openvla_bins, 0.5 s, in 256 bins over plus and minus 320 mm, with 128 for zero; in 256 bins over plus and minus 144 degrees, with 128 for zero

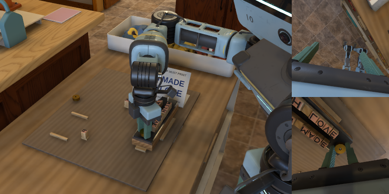R -5 106 987, -1 80 59, 52 51 -68, 27. L 159 192 431, -2 81 59, -23 -58 78, 110. Base. Camera 737, 2 -81 -59

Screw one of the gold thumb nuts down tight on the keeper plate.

128 128 128 127 171 159 37 128 128 128 128 128 128 255 128 128 128
